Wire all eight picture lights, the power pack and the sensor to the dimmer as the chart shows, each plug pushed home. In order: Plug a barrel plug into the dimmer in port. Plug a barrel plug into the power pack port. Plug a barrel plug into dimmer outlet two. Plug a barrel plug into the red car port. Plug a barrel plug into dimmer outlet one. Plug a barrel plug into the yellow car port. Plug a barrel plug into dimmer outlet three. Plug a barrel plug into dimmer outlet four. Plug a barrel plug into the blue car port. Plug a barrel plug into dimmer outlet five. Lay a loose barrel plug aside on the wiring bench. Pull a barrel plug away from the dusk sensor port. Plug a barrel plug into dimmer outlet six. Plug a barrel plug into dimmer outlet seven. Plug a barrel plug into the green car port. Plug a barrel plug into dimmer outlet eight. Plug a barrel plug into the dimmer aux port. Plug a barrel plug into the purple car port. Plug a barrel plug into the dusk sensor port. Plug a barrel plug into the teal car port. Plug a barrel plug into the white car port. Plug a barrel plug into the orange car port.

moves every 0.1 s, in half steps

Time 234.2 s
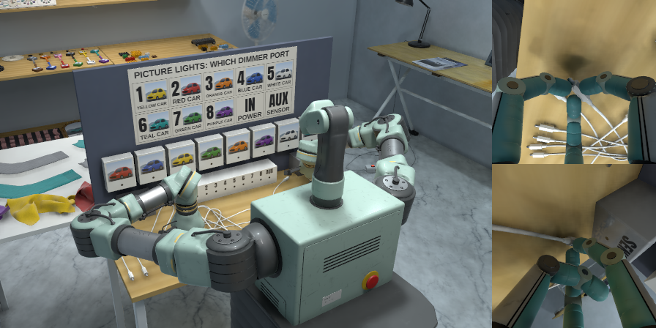C528 R562723655516574565519433572013t500528599i507503649m492503649e609648587 L459722536500600500402500518012t500516632i511494632m488493632e413666483

Rt500501502
hold
Rt500499499
Rt500499498
Rt500499498i505504500m496505500 Lt500495497i499503498m501504498
hold
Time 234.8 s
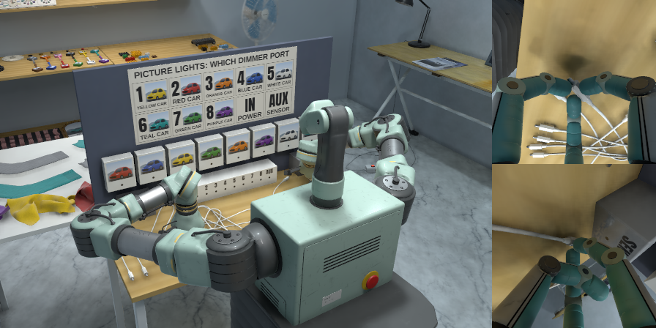C528 R562723655516574565519433572015t500527599i509504648m491504649e609648587 L459722536500600500402500518012t500516632i511494632m488493632e413666483

Rm495504500
Rt500500501i505504500m495503500
Ri505503499m495503499
Rt500501502i505503500m495503500
Rt500501502i505503499m495503499
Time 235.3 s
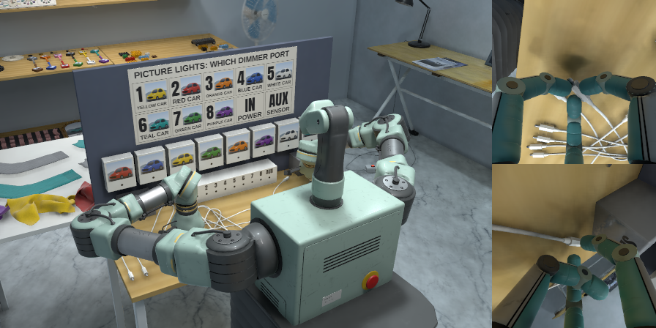C528 R562723655516574565519433572027t500528600i516509648m484509648e609648587 L459722536500600500402500518012t500515632i511494632m488493632e413666483

Rt500501502i503502499m497502499
Rt500501502
Rt500500501
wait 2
R499504498500506500500
R496510499500514500500
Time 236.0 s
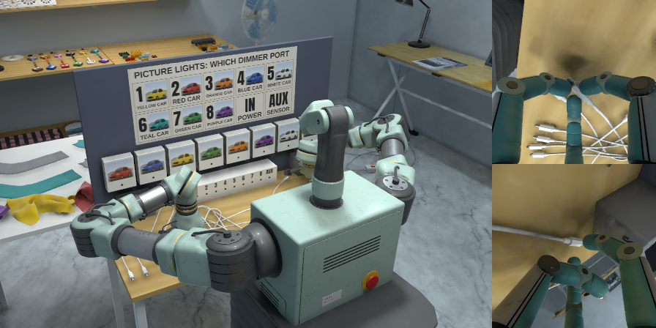C528 R562723655517574565519433572031t500528602i518510647m482511647e608648587 L459722536500600500402500518012t500515632i511494632m488493632e413666483

R494516499500520500500t500500499
R494516499500520500500
R497510497500514500500t500500501 Li500502500
Rt500500501
hold
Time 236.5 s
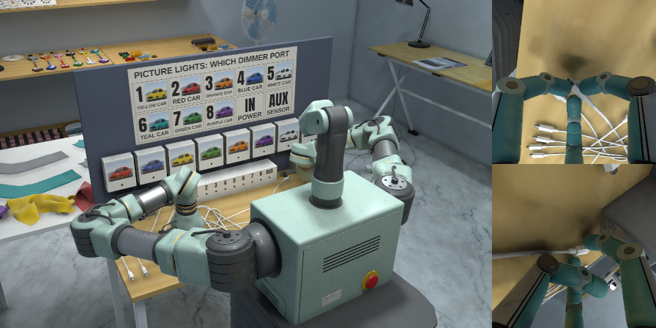C528 R561726655525575562528433569031t500528602i518510647m482511647e602650589 L459722536500600500402500518012t500515632i511494632m488493632e413666483

hold
Rt500500499 Lt500497498m501502498
hold
hold
Rt500500501 Lt500496498
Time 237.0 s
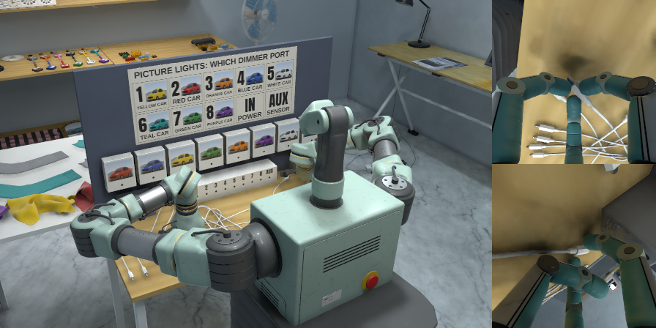C528 R561726655525575562528433569031t500528602i518510647m482511647e602650589 L459722536500600500402500518012t500515632i511494632m488493632e413666483

Rt500500501i498499500m502499500
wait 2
Rt500500499i498499500m502499500
Ri498499500m502499500
Rm502499500
Ri498499500m502499500
Rt500500501i498499500m502499500
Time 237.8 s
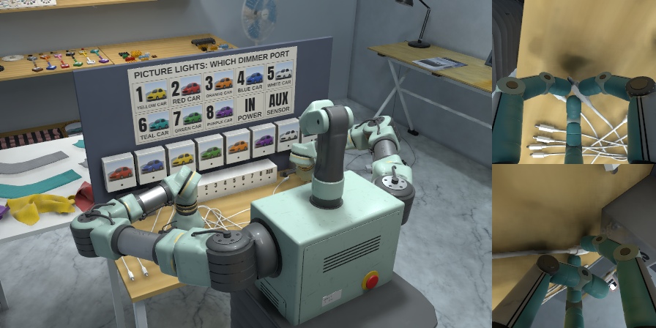C528 R561726655525574562528433569026t500528602i515509647m485509647e602650589 L459722536500600500402500518012t500515632i511494632m488493632e413666483

Ri498499500m502499500
Ri498499500
Rt500500499i498499500m502498500
Ri498499500
Ri498498500m501498500
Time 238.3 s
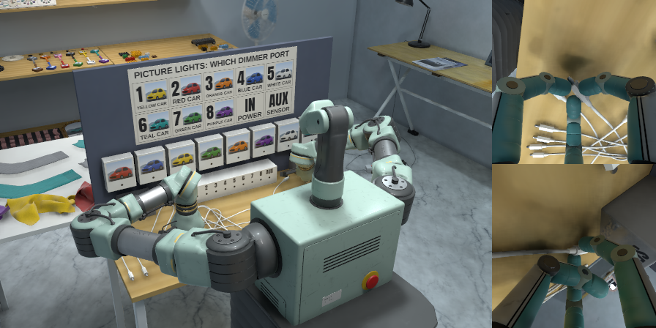C528 R561726655525574562528433569023t500528602i513508647m487508648e602650589 L459722536500600500402500518012t500515632i511494632m488493632e413666483

Rt500500501
R499496498
R500492498
R500488498t500500499i498498500
R500486498
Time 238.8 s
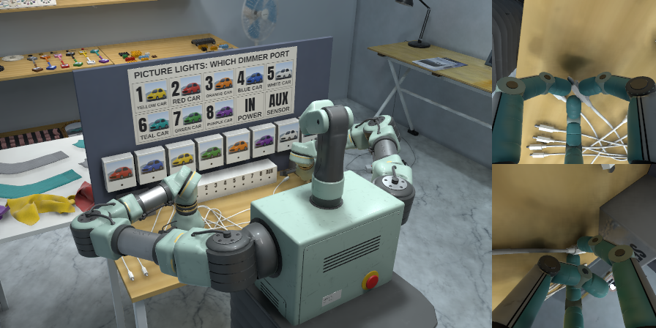C528 R561725655525575562528433569022t500528602i512506648m487507648e602649589 L459722536500600500402500518012t500515632i511494633m488493632e413666483

R500486498
Ri497500500
Rt500500501
Ri496501500
Rt500499500i495500499
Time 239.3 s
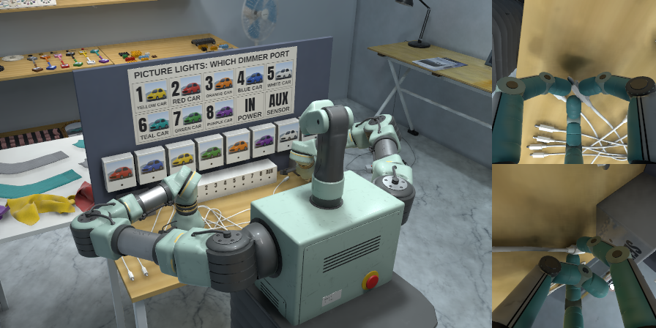C528 R561724655525575562528433569021t500528602i510506649m486506648e603649589 L459722536500600500402500518012t500515632i511494633m488493632e413666483

Rt500499500i494500497
Ri494499498
hold
hold
hold
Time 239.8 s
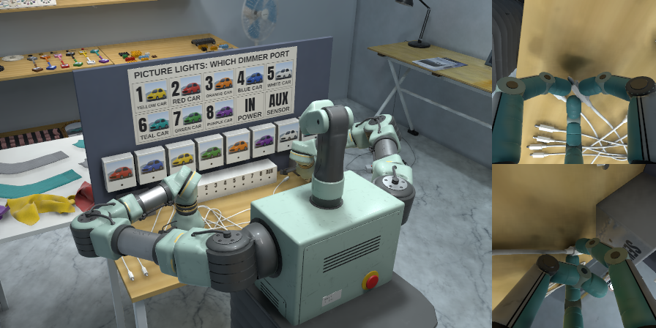C528 R561724656525575562528433569020t500527602i508506648m485506648e603649589 L459722536500600500402500518012t500515632i511494633m488493632e413666483

R501494496500498500500
R501492496500494500500
R503490497500486500500
R503490495500482500500
R505488495500476500500
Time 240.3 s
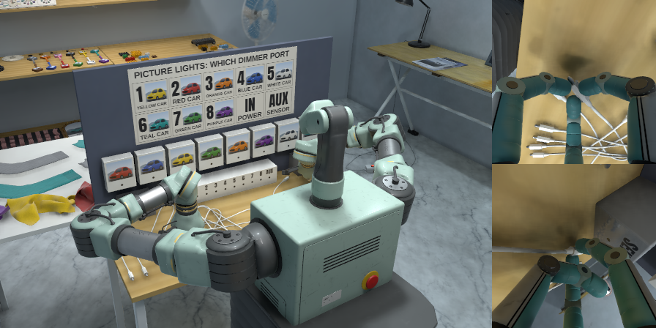C528 R561723655519575564522433571020t500527602i508506648m485506648e606648588 L459722536500600500402500518012t500515632i511494633m488493632e413666483

R506486493500472500500
R505486495500470500500
R505486495500468500500
R505488497500468500500
R505490497500468500500
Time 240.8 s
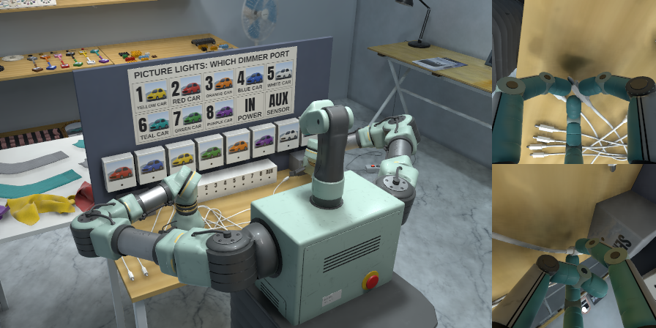C528 R562721655504575566504434575020t500527602i508506648m485506648e616647585 L459722536500600500402500518012t500515632i511494633m488493632e413666483

R505492497500468500500
R505492497500470500500
R502492499500468500500
R502492499500468500500
R504492501500468500500
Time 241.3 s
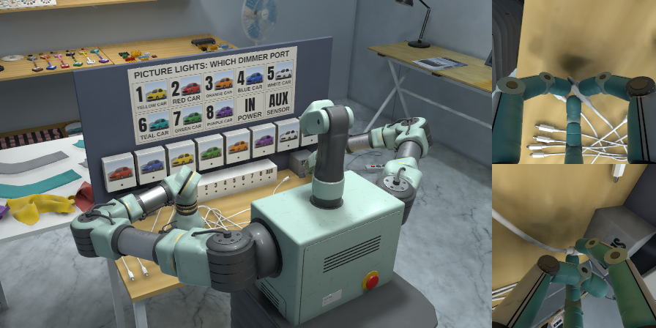C528 R562720655487575565486434573020t500527602i508506648m485506648e624648582 L459722536500600500402500518012t500515632i511494633m488493632e413666483

R504492501500470500500e518498492
R501492502500470500500
R501494502500470500500
R502498500500472500500
R502498500500476500500
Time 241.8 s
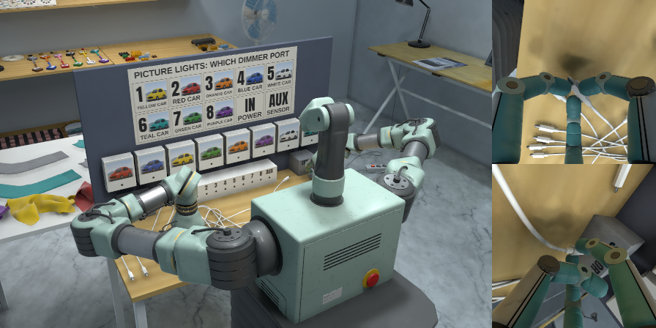C528 R563720656473575560469434568020t500527602i508506648m485506648e629647579 L459722536500600500402500518012t500515632i511494633m488493632e413666483

R500494502500482500500
R500494500500486500500
Lt500498499i499502499
R500496498t500500499i500498499
hold
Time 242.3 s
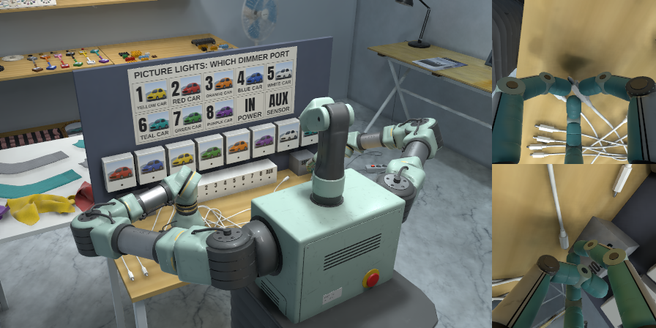C528 R563719656468575558464434566017t500527602i506505647m487506648e630647579 L459722536500600500402500518012t500515632i511494632m488493632e413666483

Rt500500499
Rt500500499
Rt500500499
Rt500499500
Rt500499500
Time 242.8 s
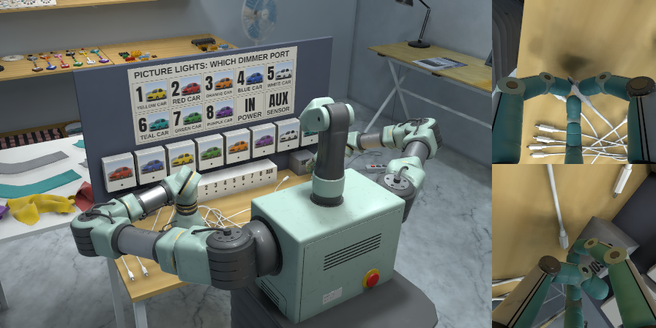C528 R562719656468575558464434566017t500527601i507504647m487506648e630647579 L459722536500600500402500518012t500515632i511494632m488493632e413666483

hold
Rt500500499
R499498496
Rt500500498
Rt500500498
Rt500500499
Rt500501501
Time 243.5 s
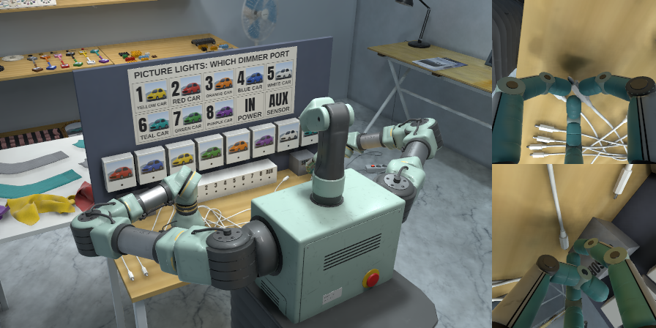C528 R562720656468575558464434566017t500527598i507504647m487506648e630647579 L459722536500600500402500518012t500515632i511494632m488493632e413666483

Rt500501501
Rt500500499 L500506498
Rt500499500 L500524498
L501530496
Rt500499500
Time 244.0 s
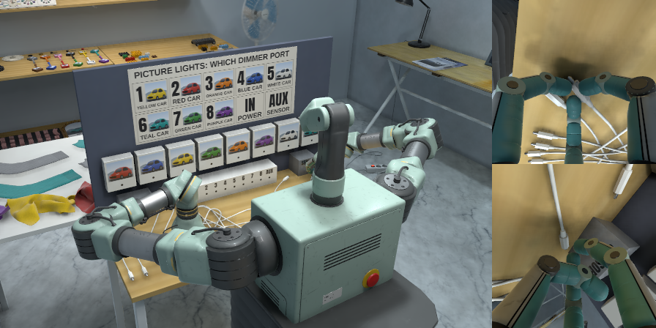C528 R562720656468575558464434566017t500527599i507504647m487506648e630647579 L460726536500600500402500518012t500515632i511495632m488493632e414668483

Rt500500499 L500506498
hold
hold
hold
Rt500501501
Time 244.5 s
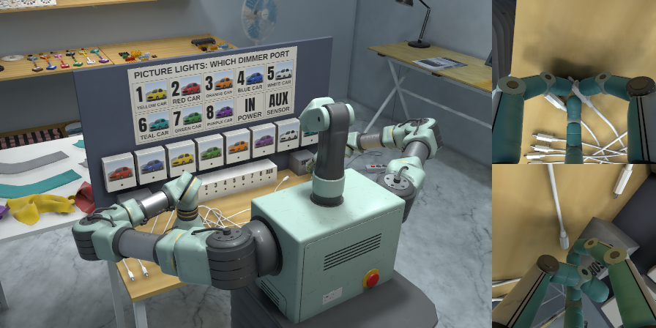C528 R562720656468575558464434566017t500527598i507504647m487506648e630647579 L460726536500600500402500518012t500515632i511495632m488493632e414669483

hold
Rt500500499
Rt500499500 Lt500496498i496502497m504504497
Lt500495497i495503496m506506496
Rt500499500
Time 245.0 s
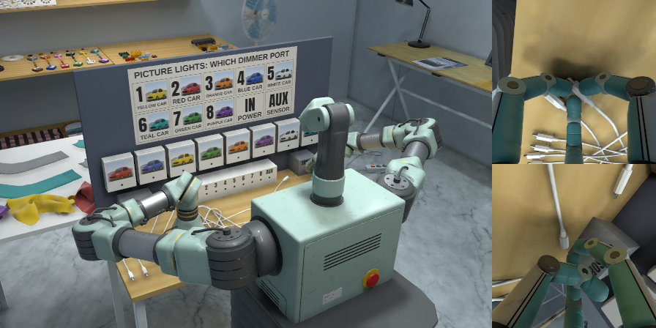C528 R562720656468575558464434566017t500526598i507504647m487506648e630647579 L460726536500600500402500518011t500515632i510495631m488493632e414669483

Rt500500499 Lt500494496i495504496
Lt500493496m506506495
hold
Rt500501501
Lm506507495
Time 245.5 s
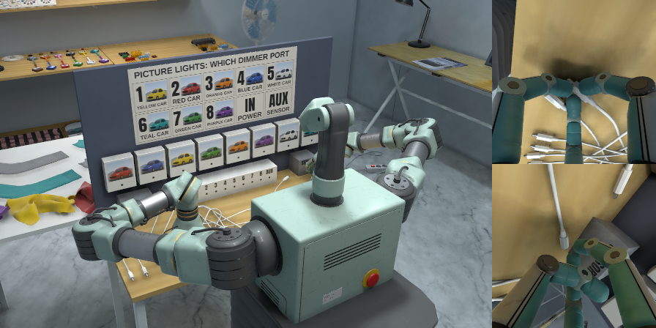C528 R562720656468575558464434566017t500527598i507504647m487506648e630647579 L460726536500600500402500518010t500515633i510495631m489493632e414669483

Rt500501502 Lt500492495
Lm506507494
Rt500499500 Li495504497
Rt500499501 Lt500487491i488508491m513511488
Lt500481485i481512482m519515479
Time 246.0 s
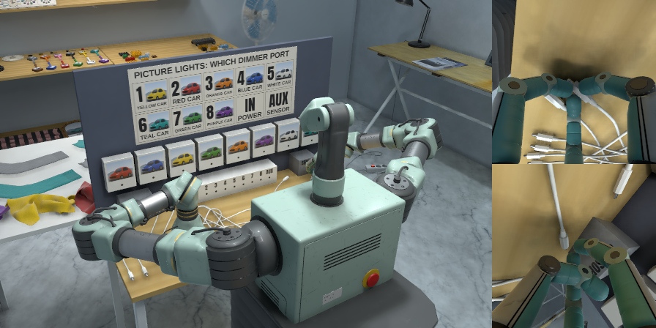C528 R562720656468575558464434566017t500527599i507504647m487506648e630647579 L460726536500600500402500518009t500515633i509495631m489493632e414669483

Rt500500499 Lt500480484i481513481m520515478
Rt500500499 Lt500479483i483512483m519516478
Lt500479481i488508490m518517479
Rt500500499 Lt500479481i490504492m515518482
Rt500501500 Lt500486491i496498506m514512487
